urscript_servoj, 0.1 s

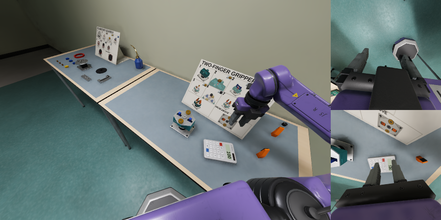R joints 99 103 104 132 52 137 2, 320 -397 960, 0 1 -100, -40 -92 -1, 33. L joints 163 80 47 96 -1 -164 89, 399 481 1074, 0 0 -100, 0 -100 0, 94. Torso joints 642. Base. Head -15 48. Camera 126 -20 1357, 65 -17 -74, -26 -97 0
servoj([1.7288, 1.7988, 1.8086, 2.2985, 0.9137, 2.3935, 0.0369]) # right
rq_move(166) # right
servoj([2.8501, 1.4033, 0.8168, 1.6769, -0.0248, -2.8662, 1.5602]) # left
rq_move(0) # left
set_torso([0.642])
set_base([0.000, 0.000, 0.0000])
set_head([-0.2618, 0.8386])

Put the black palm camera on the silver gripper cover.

servoj([1.6767, 2.0245, 1.8518, 2.3286, 0.9026, 2.3881, -0.3272]) # right
servoj([2.8372, 1.4144, 0.8270, 1.6860, -0.0429, -2.8557, 1.5525]) # left
set_torso([0.646])
set_base([0.000, 0.000, 0.0001])
